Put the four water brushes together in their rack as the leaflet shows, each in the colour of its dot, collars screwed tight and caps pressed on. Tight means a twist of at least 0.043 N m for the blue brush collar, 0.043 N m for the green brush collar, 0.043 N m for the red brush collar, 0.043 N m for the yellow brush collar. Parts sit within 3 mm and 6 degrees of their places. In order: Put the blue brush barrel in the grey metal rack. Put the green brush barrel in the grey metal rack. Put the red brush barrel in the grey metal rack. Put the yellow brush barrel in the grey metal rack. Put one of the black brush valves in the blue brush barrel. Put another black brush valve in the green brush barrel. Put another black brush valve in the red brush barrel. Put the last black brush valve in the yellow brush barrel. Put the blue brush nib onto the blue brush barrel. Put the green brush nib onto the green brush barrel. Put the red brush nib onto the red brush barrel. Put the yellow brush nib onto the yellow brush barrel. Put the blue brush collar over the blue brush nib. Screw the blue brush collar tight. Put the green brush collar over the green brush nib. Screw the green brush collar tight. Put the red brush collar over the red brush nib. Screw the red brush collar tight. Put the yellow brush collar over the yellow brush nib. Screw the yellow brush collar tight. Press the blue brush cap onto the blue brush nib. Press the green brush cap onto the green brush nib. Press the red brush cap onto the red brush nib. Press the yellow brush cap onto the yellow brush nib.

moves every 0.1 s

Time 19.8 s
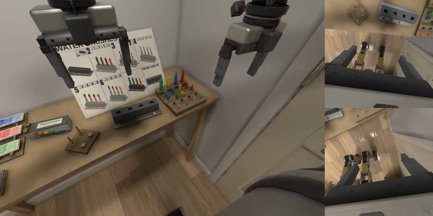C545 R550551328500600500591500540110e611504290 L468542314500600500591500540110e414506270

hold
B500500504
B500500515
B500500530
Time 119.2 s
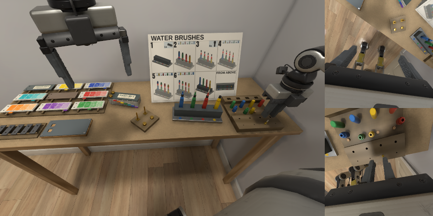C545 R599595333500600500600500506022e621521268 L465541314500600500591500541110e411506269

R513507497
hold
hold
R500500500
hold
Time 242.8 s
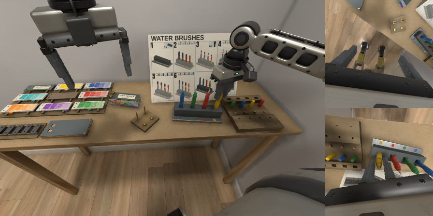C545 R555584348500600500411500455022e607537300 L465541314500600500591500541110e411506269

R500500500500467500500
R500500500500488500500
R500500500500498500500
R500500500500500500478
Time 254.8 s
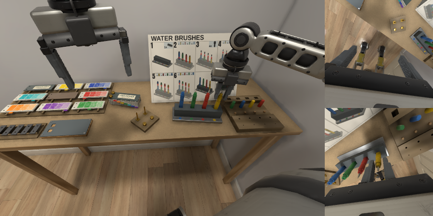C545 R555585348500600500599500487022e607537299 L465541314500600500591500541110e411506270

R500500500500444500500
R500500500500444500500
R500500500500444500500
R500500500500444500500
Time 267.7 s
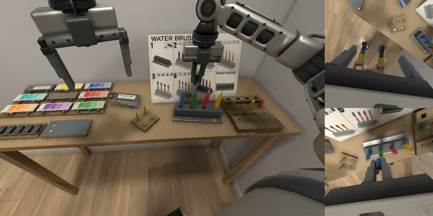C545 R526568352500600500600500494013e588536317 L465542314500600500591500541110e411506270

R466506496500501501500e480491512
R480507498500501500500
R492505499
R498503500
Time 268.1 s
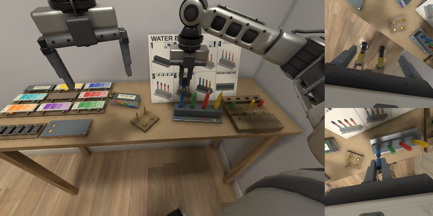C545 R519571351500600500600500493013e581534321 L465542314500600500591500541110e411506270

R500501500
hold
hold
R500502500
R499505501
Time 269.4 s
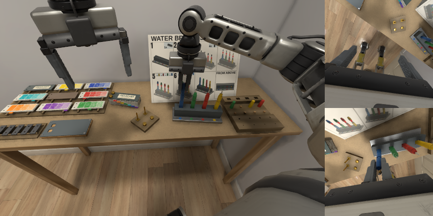C545 R518576351500600500600500493013e582536321 L465542314500600500591500541110e411506270

R501506500
R500506500
R500506500
R500506500
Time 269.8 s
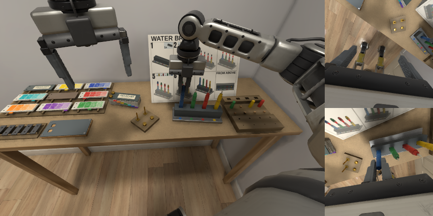C545 R518579351500600500600500493013e582537320 L465542314500600500591500541110e411506269

R500506500
R500507500
R500509500
R501509500
R501509500
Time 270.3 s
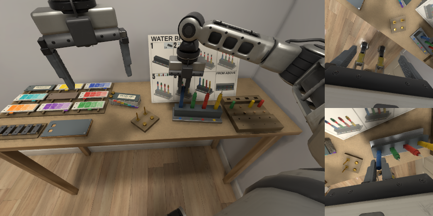C545 R518579351500600500600500493013e582537321 L465542314500600500591500541110e411506270

hold
R500501501500500500500
hold
hold
hold
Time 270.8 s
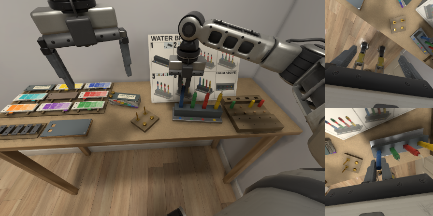C545 R518579351500600500600500493013e582537320 L465541313500600500591500541110e411506269

hold
hold
R501501500500500500514
R501501500500500500510
hold
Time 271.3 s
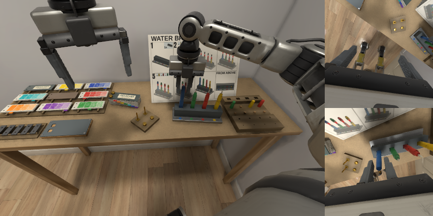C545 R518579351500600500600500493023e583537320 L465541314500600500591500541110e411506270

hold
R500499500
R500495500
R500489500
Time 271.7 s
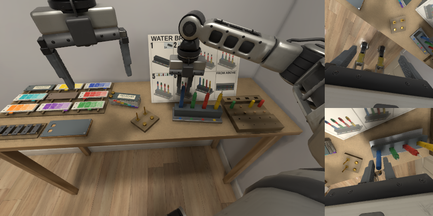C545 R519578351500600500600500493023e583537320 L465541314500600500591500541110e411506269

R500482500
R501478500
R506476501
R514477502500499500500
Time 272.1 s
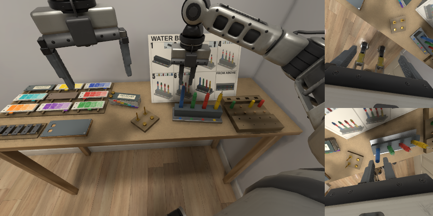C545 R520569351500600500600500494023e582534321 L465542314500600500591500541110e411506269

R528487503500498500500
R540499505500498500500
R546510506499497500500
R546516506500497500500
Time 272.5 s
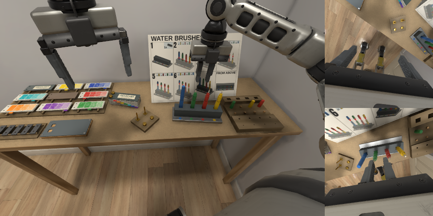C545 R537569353499600500600501498023e592533314 L465541314500600500591500541110e411506269

R546521505500497499500
R545523505500498499500
R544525506500498500500
R543526506500497500500
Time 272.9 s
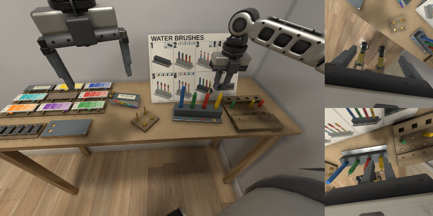C545 R556579356500600500600500501023e604534304 L465542314500600500591500541110e411506269

R542527505500497500500
R540528505500498500500
R536528505500498500500
R531527504500498499500
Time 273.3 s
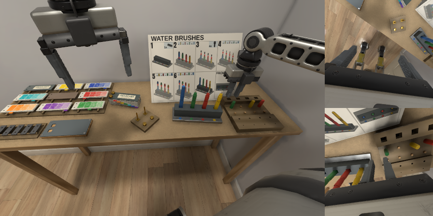C545 R573591358500600499600500505023e610534297 L465542314500600500591500541110e411506270

R521521502501498499500
R512514501
R506506501
hold
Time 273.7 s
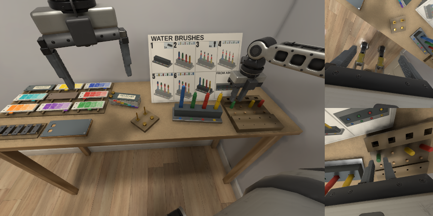C545 R578596358500600500600500506023e611534295 L465542314500600500591500541110e411506270

R500500500
hold
R500501500
R499505500
R499510500
R499516500
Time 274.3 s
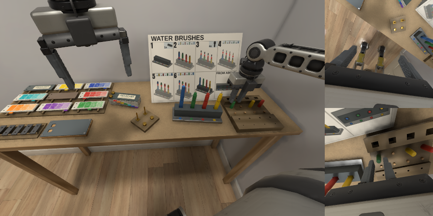C545 R578599358500600500600500506023e611534295 L465542314500600500591500541110e411506270

R500519500
R500515500
R500509500
R500504500
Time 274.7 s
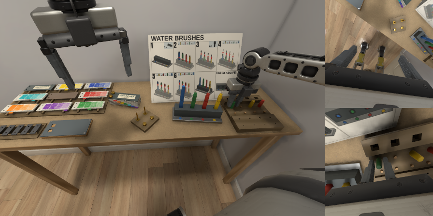C545 R577605358500600500600500506023e610535296 L465542314500600500591500541110e411506269

hold
hold
R500500500500500500477
hold
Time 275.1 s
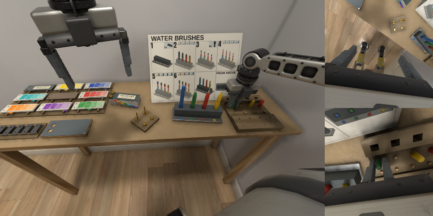C545 R578605358500600500600500506013e610535296 L465542314500600500591500541110e411506269

hold
hold
hold
hold
R500494500
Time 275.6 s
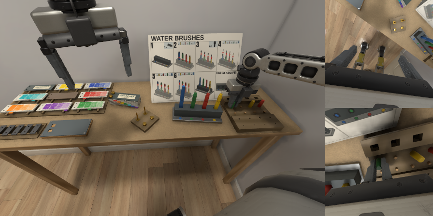C545 R578605358500600500600500506014e610535296 L465542314500600500591500541110e411506269

R500488500
R500481500
R498475500
R491468498499501500500
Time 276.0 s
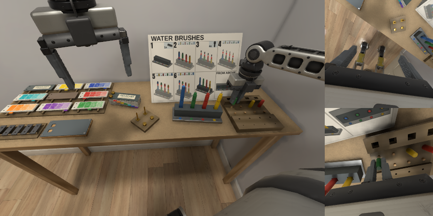C545 R577597358500600501600500506014e611534295 L465542314500600500591500541110e411506269

R482463497499502500500
R471462495500503500500
R463463493500504500500e491497514
R457467492500504500500e487498518
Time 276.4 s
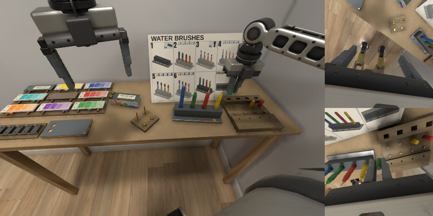C545 R566582356500600500600500502014e609533298 L465541314500600500591500541110e411506270

R454470492500503500500e482497523
R451475492499503500500e478500525
R450478492499503501500
R451487491500503501500
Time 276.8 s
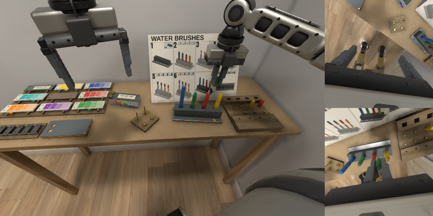C545 R545570353500600500600500497014e599533309 L465542314500600500591500541110e411506270

R455495492500503500500
R467503494500502500500
R481507497
R493506498500501501500
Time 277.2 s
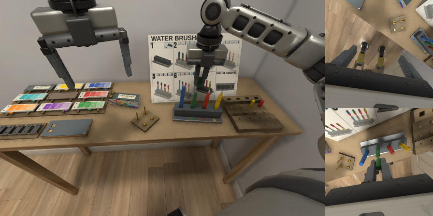C545 R531570350500600500600500494014e591534315 L465542314500600500591500541110e412506269

R498503499
hold
hold
hold
R500502501
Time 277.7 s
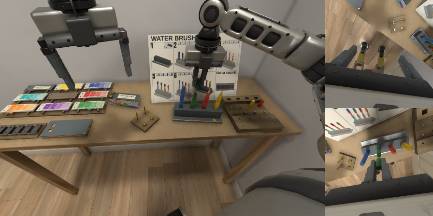C545 R530571350500600500600500493014e591534315 L465542314500600500591500541110e411506269

R500505500
R500506500
R500506500
R500506500
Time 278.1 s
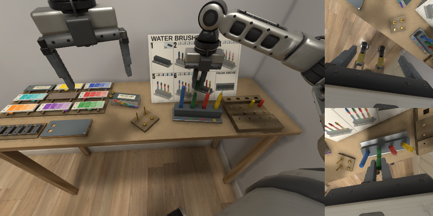C545 R530573350500600500600500493014e591535315 L465542314500600500591500541110e411506269

R500506500
R500505500
R500506500
R500506500
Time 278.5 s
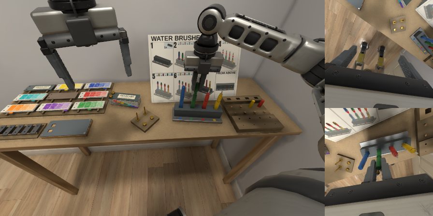C545 R530576350500600500600500493014e592536315 L465542314500600500591500541110e411506269

R500506500
R500505500
R500506500
R500506500
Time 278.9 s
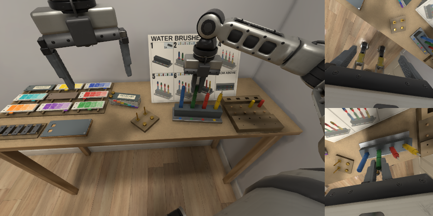C545 R530578350500600500600500493014e592537315 L465542314500600500591500541110e411506269

R500506500
R500506500
R501507500
R501509500
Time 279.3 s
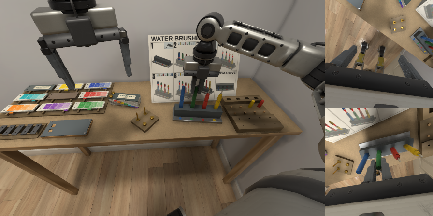C545 R530579350499600500600501493013e592537315 L465542314500600500591500541110e411506270

hold
R500509500
R500501500
hold
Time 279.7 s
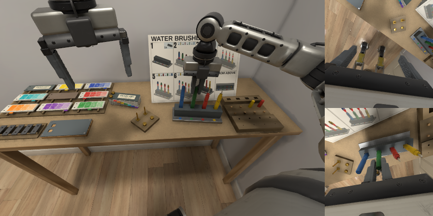C545 R530579350500600500600500493013e592537315 L465542314500600500591500541110e411506270

hold
hold
hold
hold
R500501500500500500515
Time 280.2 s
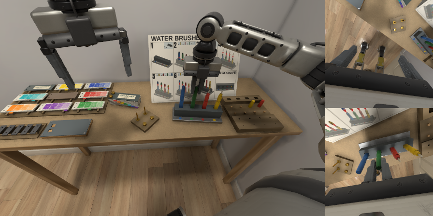C545 R530579350500600500600500493013e592537314 L465541314500600500591500541110e411506270

R500501500500500500510
hold
hold
R500497500
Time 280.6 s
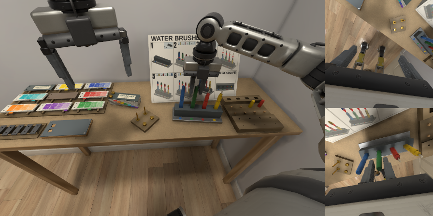C545 R530580350500600500600500493023e592537314 L465542314500600500591500541110e411506269

R501492500
R500486500
R500480500
R504477500
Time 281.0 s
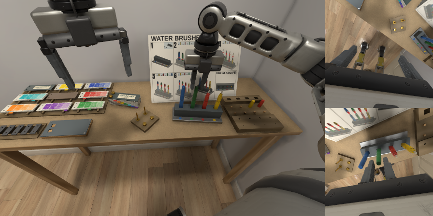C545 R530573350500600500600500493023e591536315 L465542314500600500591500541110e411506269

R512477502500499500500
R526484504
R540495505500498500500
R549507506500497500500
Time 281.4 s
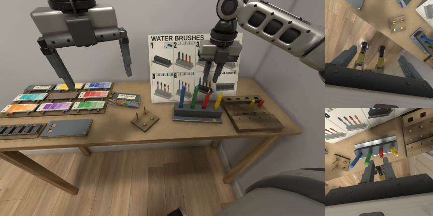C545 R544568352499600500600501496023e597533311 L465542314500600500591500541110e411506269

R551514506
R550517506500498499500
R549519507500498499500
R549521507500498500500
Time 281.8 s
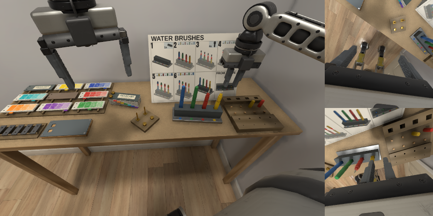C545 R565575354500600500600500499023e608533299 L465542314500600500591500541110e411506270

R549522507500498500500
R549522506500497500500
R548523506
R548523506500498499500
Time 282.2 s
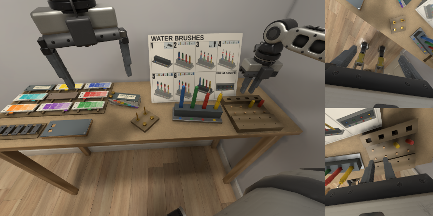C545 R586585357499600500600501502023e613531291 L465542314500600500591500541110e411506270

R548523506500498499500
R547522506501498500500
R544520506501498500500
R536516505500498499500
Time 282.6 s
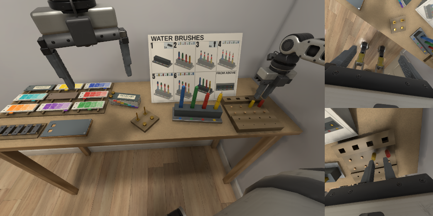C545 R606594360500600500600500505023e615530289 L465542314500600500591500541110e411506270

R524510504
R513505502
R505502500
hold
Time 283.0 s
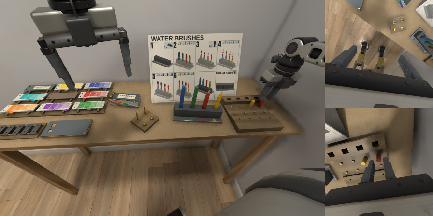C545 R611596360500600500600500506023e614531289 L465542314500600500591500541110e411506270

R500500500
hold
R500503500
R500507500
R499513500
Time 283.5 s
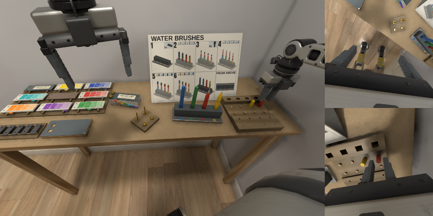C545 R611598360500600500600500506023e614531289 L465542314500600500591500541110e411506270

R499518500
R500517500
R500512500
R500507500
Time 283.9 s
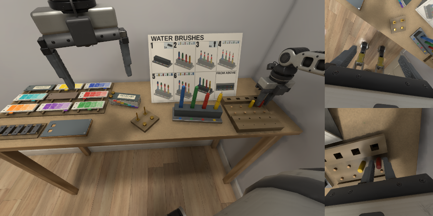C545 R610605360500600500600500506023e614532290 L465542314500600500591500541110e411506269

hold
hold
R500499500500500500476
hold
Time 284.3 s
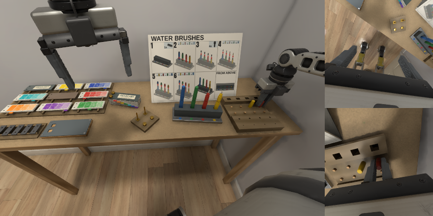C545 R611605360500600500600500506014e614533290 L465542314500600500591500541110e411506269

hold
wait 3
R500496500
R500491500
R500486500
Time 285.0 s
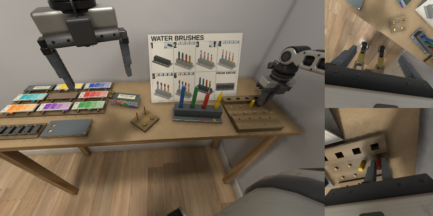C545 R611602360500600500600500506013e614532290 L465542314500600500591500541110e411506269

R498482500
R491477499
R481474497500501500500
R469472495500502500500
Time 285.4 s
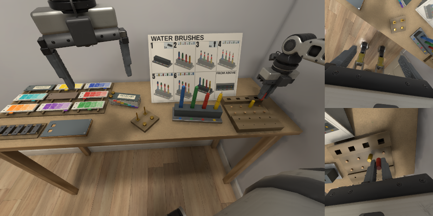C545 R605592359500600500600500505013e615530288 L465542314500600500591500541110e411506270

R460472493500503500500
R456473492
R454474492499502501500
R453476492499503501500
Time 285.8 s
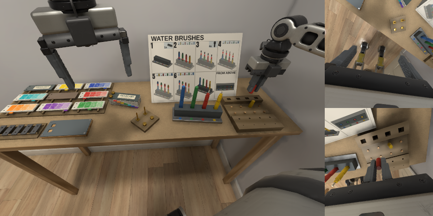C545 R586581356500600500600500501013e614530289 L465542314500600500591500541110e411506270

R452477492500503501500
R452479492500502500500e491503517
R452481492499502500500e487501521 Le499499499
R450483492499503500500
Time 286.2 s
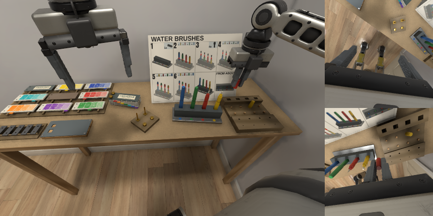C545 R565572353501600500600499497013e610532296 L465542314500600500591500541110e411506270

R450486492500503501500
R452492492500502501500
R457498493500502500500
R469504495
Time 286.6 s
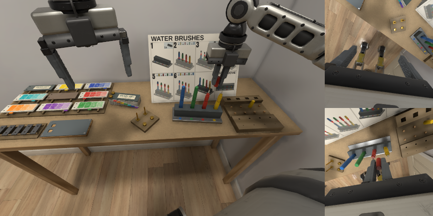C545 R545569349501600500600499494013e602533306 L465542314500600500591500541110e411506269

R482507497
R492505499
R498502500500500501500
R500500500
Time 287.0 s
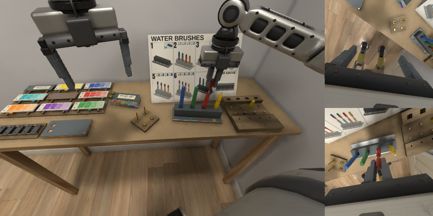C545 R542571349500600500600500494013e599534309 L465542314500600500591500541110e411506269

hold
R500500500
R500502500
R500505500
R500506500
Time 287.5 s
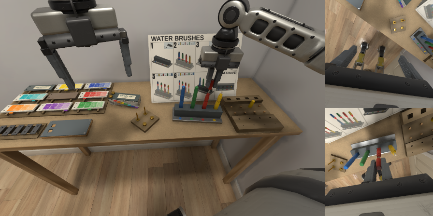C545 R542572349500600500600500494013e600534308 L465542314500600500591500541110e411506269

R500506500
R500506500
R500506500
R500506500
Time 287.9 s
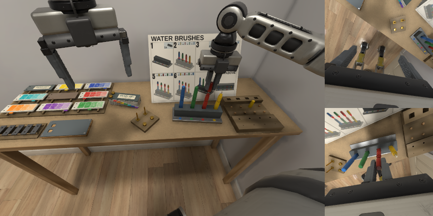C545 R542574349500600500600500494013e600535308 L465542314500600500591500541110e411506269

R500506500
R501506500
R500505500
R500505500
